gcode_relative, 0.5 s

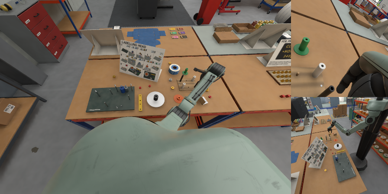R 350 -668 135, 0 1 -100, 44 -90 -1, 18, tips 19 30 149, 20 82 150, 8 52 90, -13 49 79. Base. Head -26 59. Camera 90 -30 763, 45 -23 -86, -45 -89 0

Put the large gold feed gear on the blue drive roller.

G91 G1 X-40.1 Y-87.3 Z-41.3 A0.1 B-0.2 C-2.5 S17.7
